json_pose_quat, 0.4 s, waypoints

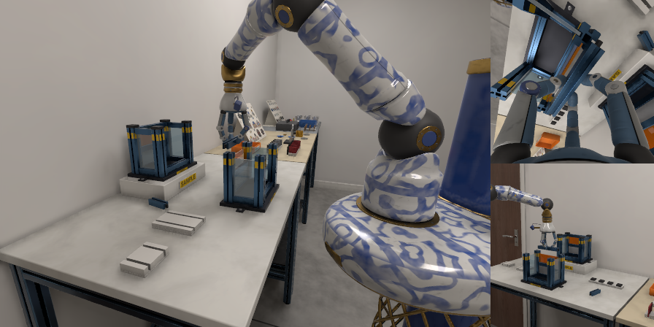R 366 -381 203, 1 -1 -100, 86 -50 2, 27, tips 0 -18 147, 19 12 147, -19 12 147. Base. Camera 495 427 355, -20 -94 -28, -98 21 1
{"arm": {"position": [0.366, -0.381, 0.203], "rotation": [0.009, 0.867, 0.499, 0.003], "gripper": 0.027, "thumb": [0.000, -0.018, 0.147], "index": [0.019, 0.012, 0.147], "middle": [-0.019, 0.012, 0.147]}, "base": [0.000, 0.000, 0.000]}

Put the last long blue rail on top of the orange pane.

{"arm": {"position": [0.346, -0.389, 0.200], "rotation": [0.015, 0.863, 0.504, -0.007], "gripper": 0.012, "thumb": [0.000, -0.006, 0.141], "index": [0.014, 0.003, 0.144], "middle": [-0.015, 0.003, 0.143]}}
